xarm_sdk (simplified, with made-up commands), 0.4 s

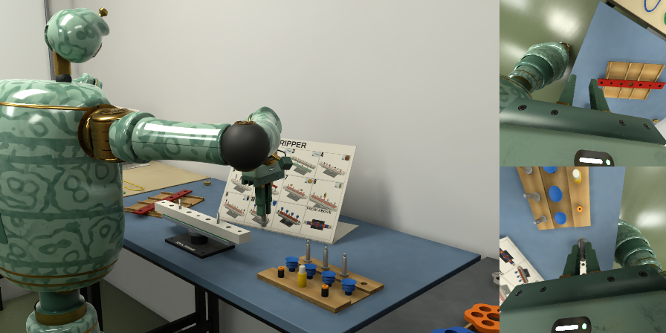R 381 -356 173, 1 0 -100, -99 -13 -1, 11. L 289 342 228, -1 0 -100, 99 17 -1, 26. Base. Camera -521 -1284 586, 66 72 -23, 73 -68 -1
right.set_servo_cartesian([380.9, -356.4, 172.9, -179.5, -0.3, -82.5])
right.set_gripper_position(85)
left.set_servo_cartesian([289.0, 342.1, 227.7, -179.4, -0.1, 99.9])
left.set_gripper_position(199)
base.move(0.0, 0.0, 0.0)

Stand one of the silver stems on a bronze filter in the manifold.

right.set_servo_cartesian([385.3, -259.3, 177.3, -179.7, -0.1, -82.3])
right.set_gripper_position(2)
left.set_servo_cartesian([289.2, 342.2, 227.6, -179.4, -0.1, 99.9])
base.move(0.0, -0.2, 0.0)
